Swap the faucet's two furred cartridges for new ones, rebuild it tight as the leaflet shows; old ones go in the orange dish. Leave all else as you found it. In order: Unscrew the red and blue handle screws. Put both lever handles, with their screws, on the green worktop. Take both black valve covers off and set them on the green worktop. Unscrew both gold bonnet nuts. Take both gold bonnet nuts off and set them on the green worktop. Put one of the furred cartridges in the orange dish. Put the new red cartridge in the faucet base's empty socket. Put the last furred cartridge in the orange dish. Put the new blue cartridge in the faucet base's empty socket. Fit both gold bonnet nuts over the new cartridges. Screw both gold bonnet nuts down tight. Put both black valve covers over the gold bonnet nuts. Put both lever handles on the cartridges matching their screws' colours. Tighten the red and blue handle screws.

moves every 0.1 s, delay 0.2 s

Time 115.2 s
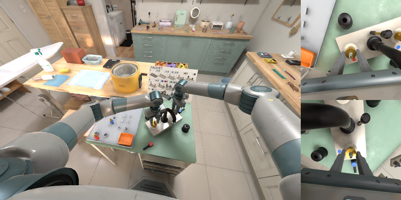C549 R548678372500600500452499588039e603579315 L508678346500600500581500559039e426617326 E510548

R500500499500426499500 L499500500500465500500
R500500499500441500500 L499500500500484500500
R500500499500464500500
hold
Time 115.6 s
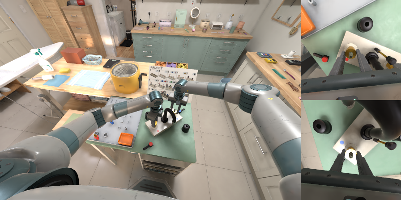C549 R548678372500600500403500524039e603578315 L508678347500600500542500591039e428623322 E510548

hold
hold
hold
R500500499500524500515 L498500500501502501515
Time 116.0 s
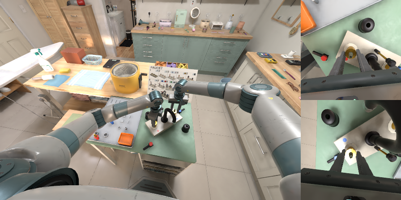C549 R548678372500600500401500511039e603577315 L508678347501600500540500592039e428623322 E510548

R500500499500548500500 L499500500501505501500
R499500499500566500500 L499499500500524500500
R499498498500572500500e497503501 L500498499500546500500
R499498498500573500500 L500498499500563500500
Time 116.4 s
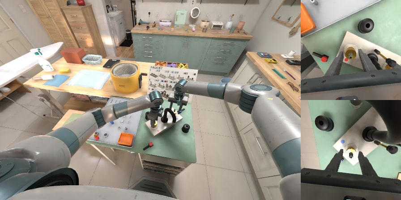C549 R548678372500600500414500550054e603578315 L508678347500600500547500588054e428622322 E510548

R500498499500574500500 L500499498500571500500
R500499499500574500500 L500499499500573500500
R500499499500574500500 L500499499500573500500
R500499499500574500500 L500499499499573500500
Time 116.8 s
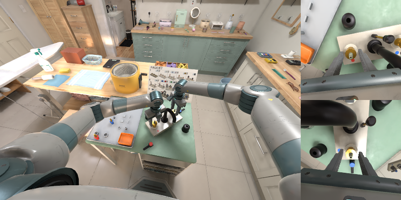C549 R548678372500600500481500598054e603579314 L508678347500600501595500531054e425614328 E510548

R500499499500573500500 L500499499499574500500
R500499499500573500500 L500498499499574500500
R500498499501574500500 L500498499500574500500
R500498499500574499500 L500499499500573500500
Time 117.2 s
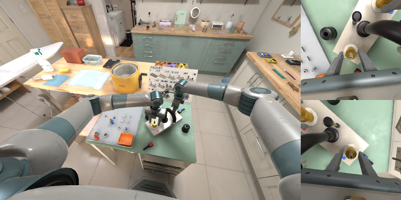C549 R548678372500600500562500579054e603582314 L508678347500600500586500448054e425606333 E510548

R500499499500574500500 L499499499500573500500
R500500499500573500500 L499499499499573500500
R500500499500574500500e498507499 L499499499499574500500
R500499499500574499500 L500499499499574500500
